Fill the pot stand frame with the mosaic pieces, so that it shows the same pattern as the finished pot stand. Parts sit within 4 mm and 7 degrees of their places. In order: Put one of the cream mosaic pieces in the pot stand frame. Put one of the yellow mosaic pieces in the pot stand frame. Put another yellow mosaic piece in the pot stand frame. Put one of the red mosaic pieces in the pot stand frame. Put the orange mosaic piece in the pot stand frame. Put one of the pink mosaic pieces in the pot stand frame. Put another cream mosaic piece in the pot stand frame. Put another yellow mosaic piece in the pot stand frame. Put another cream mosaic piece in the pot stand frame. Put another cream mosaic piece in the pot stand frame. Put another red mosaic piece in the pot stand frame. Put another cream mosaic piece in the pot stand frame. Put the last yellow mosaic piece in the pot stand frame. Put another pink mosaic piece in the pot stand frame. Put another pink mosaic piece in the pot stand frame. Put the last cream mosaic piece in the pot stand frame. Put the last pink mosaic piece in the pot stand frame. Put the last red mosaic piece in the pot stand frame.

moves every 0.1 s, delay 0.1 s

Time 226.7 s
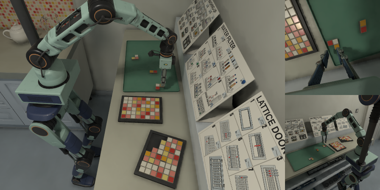C547 R531692459500600499508501600033e464575427

R500507507
R500503502
R500501501
hold
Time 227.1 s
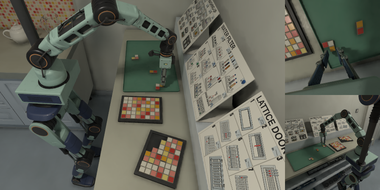C547 R532695463500600499507501600033e466577430

hold
R500503500
R499507500
R499509500
R500509500
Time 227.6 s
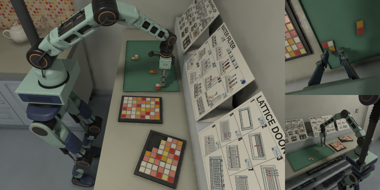C547 R532696463500600499507501600033e466578430

R500509500
R500509500
R500507500
R501504500
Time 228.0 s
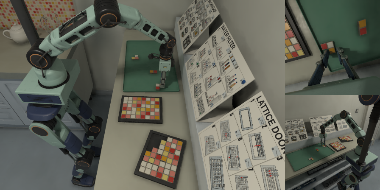C547 R532701463500600499507501600033e468580430

R501502500
hold
hold
hold
